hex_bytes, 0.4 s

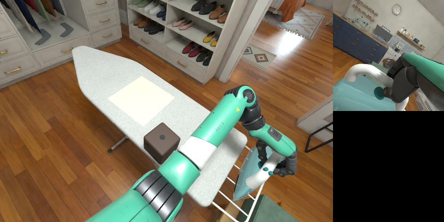R 416 493 177, 27 91 -30, 62 -41 -67, 18, tips 22 39 152, 30 77 154, 6 78 154. Camera 1477, 8 79 60, 99 -11 0

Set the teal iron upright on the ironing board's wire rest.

8038147C7800800800F88800800800800800800800800800
